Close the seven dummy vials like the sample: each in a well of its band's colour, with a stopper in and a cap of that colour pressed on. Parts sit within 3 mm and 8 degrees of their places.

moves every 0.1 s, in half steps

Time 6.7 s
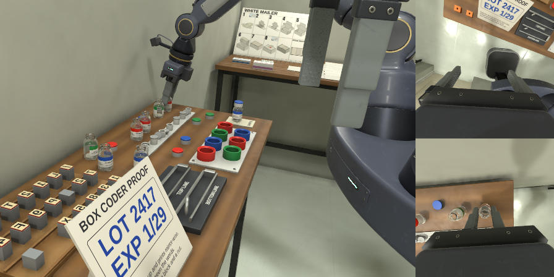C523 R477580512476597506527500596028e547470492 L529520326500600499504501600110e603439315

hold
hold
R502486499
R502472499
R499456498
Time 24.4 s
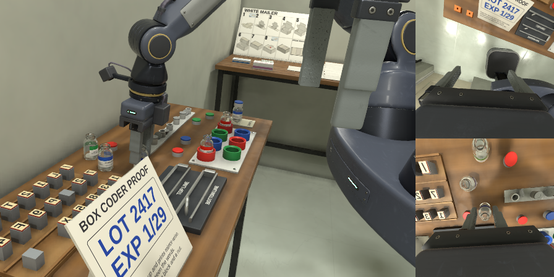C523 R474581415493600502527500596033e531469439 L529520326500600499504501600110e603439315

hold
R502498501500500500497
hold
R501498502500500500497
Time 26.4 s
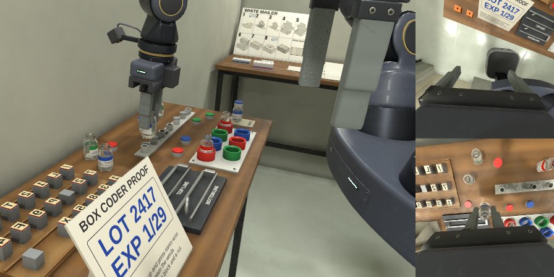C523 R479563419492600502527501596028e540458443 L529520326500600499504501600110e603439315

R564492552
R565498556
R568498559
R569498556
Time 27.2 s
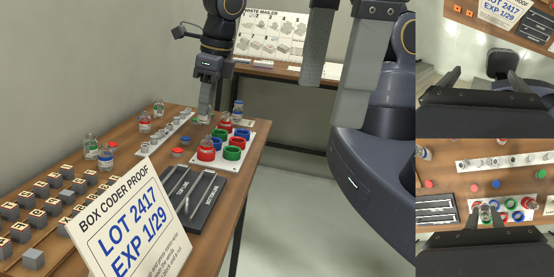C523 R506562442492600501527501596028e558445458 L529520326500600499504501600110e603439315

R543514537
R531526526
R517534514
R508536506
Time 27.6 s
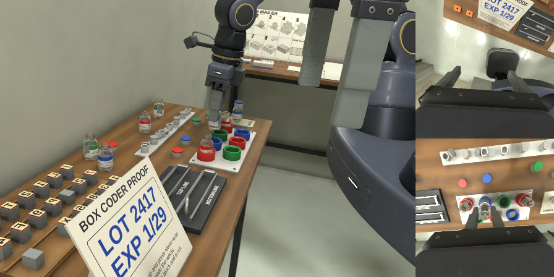C523 R512568446492600502527501596028e559445460 L529520326500600499504501600110e603439315

R502532501
R502524499
R500520500
R502516499
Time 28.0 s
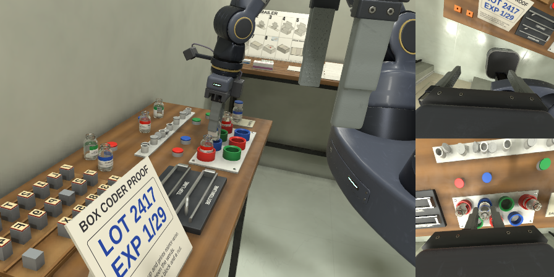C523 R512574446492600502527501596028e554447458 L529520326500600499504501600110e603439315

R502514499
R502514499
R501516502
R501514502
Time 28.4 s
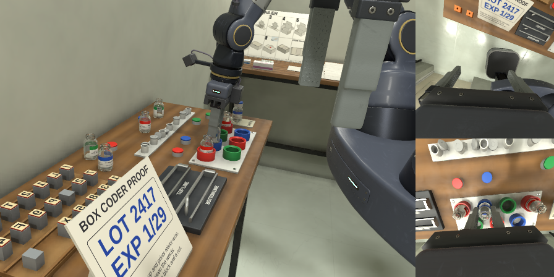C523 R512577446492600502527501596028e551449457 L529520326500600499504501600110e603439315

R502514499
R504512499
R502506501
hold
hold
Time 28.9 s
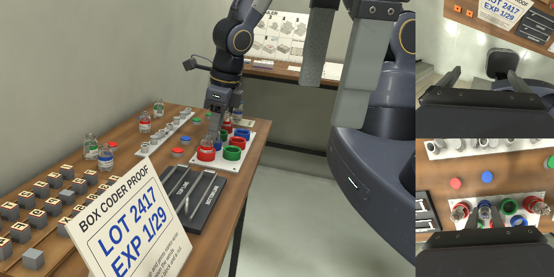C523 R512579446492600502527501596028e549450456 L529520326500600499504501600110e603439315

R502500499
R502500499500500500514
hold
hold
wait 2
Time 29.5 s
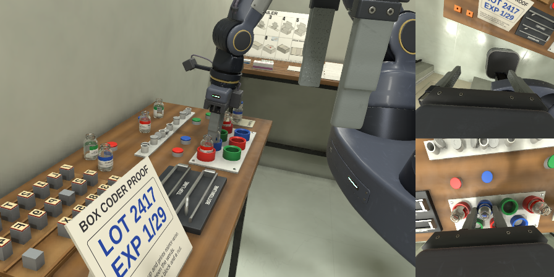C523 R512579446492600502527500596041e549451456 L529520326500600499504501600110e603439315

hold
hold
hold
R502486501
R501472502
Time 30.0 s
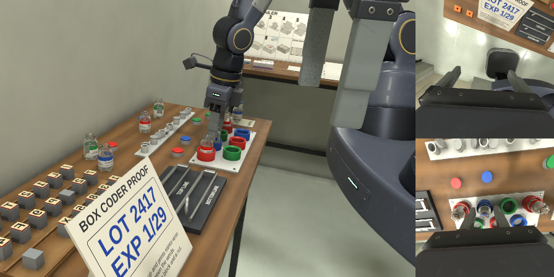C523 R512578446492600502527501596042e550450457 L529520326500600499504501600110e603439315

R501456502e532480524
R498448499
R479454492501500502500
R457462484501500504500
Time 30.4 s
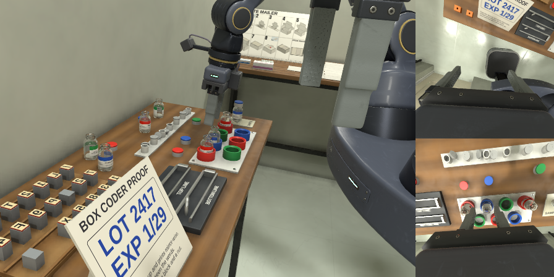C523 R508568445491600502527501596042e556446460 L529520326500600499504501600110e603439315

R437478477501500504500
R423492473502500506500
R419498472502500506500
R420498470502500508500
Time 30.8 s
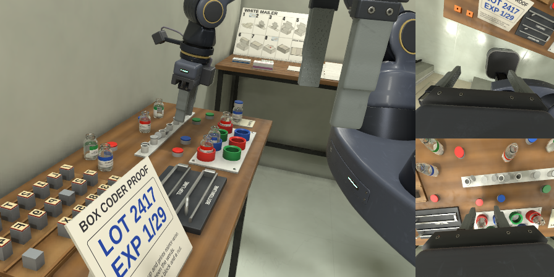C523 R492566439488599503527500596042e550450456 L529520326500600499504501600110e603439315

R422498471502500508500
R420498472500500508500
R421498474500500508500
R423498473502500508500
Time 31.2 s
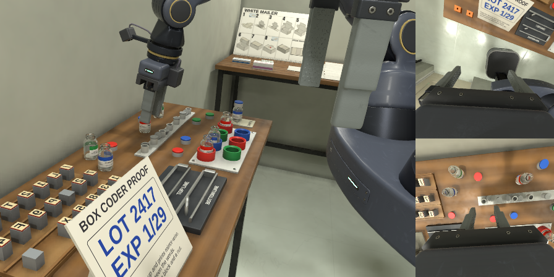C523 R474566433483598504527500596042e542456450 L529520326500600499504501600110e603439315

R420498472502500508500
R417498473502500506500
R419500474500500506500
R426502476500498508500
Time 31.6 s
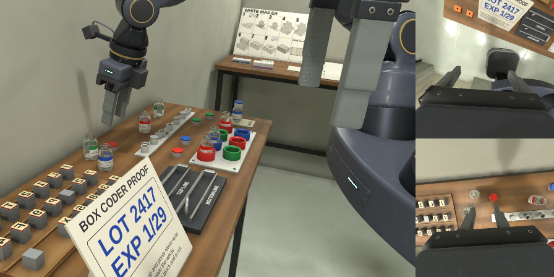C523 R456566427479598505527501596042e533466445 L529520326500600499504501600110e603439315

R437512479
R451524483501500504500
R472536490501500504500
R491542497
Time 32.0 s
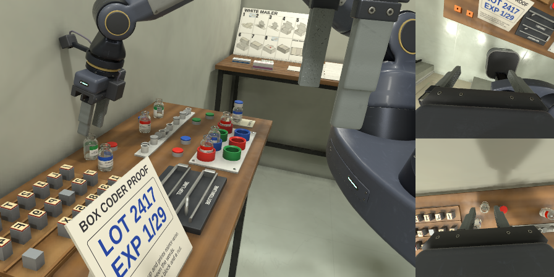C523 R447572424476597506527500596042e527476440 L529520326500600499504501600110e603439315

R500542500
R502536501
R504528501
R502518501
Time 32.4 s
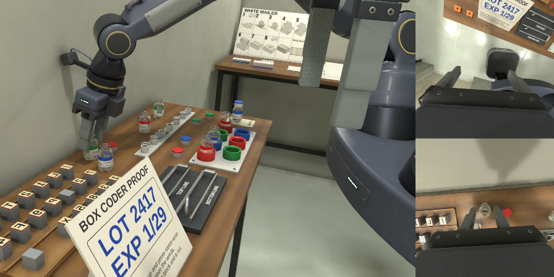C523 R447580424476597506527500596042e525481439 L529520326500600499504501600110e603439315

hold
R501502502
hold
hold
R502498501500500500497
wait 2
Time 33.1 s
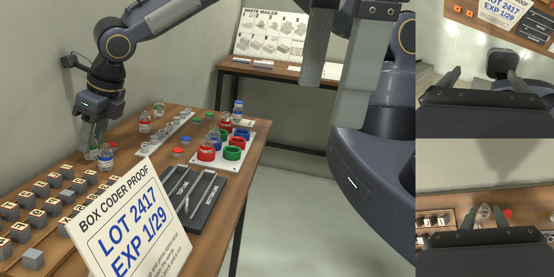C523 R447581424476597506527500596042e524481439 L529520326500600499504501600110e603439315

hold
hold
R502498499500500500497
hold
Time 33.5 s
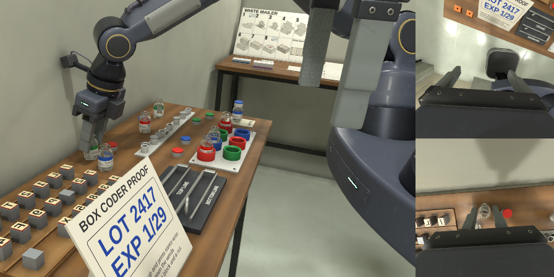C523 R447580424476597507527500596036e524481439 L529520326500600499504501600110e603439315

R502498501500500500497
hold
R501498502498500501497
hold
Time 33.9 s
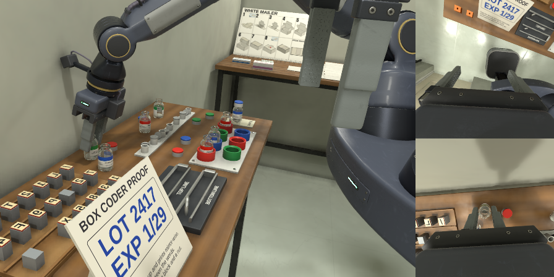C523 R447580424476597506527501596030e524481439 L529520326500600499504501600110e603439315

R502498501500500500497
hold
R502498499500500500497
hold
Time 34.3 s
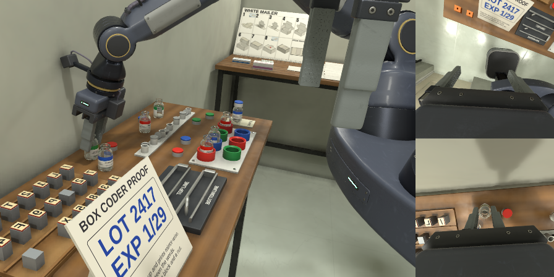C523 R447580424476597506527501596028e524481439 L529520326500600499504501600110e603439315

R502500501501500502497
R502500501501500502497
R502498501500500500497
hold
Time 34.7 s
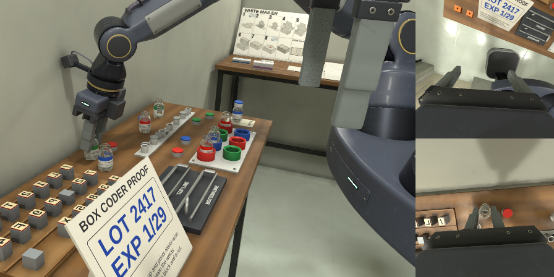C523 R447580424476597506527500596028e524481439 L529520326500600499504501600110e603439315

hold
R501486502
R502472499
R502458499
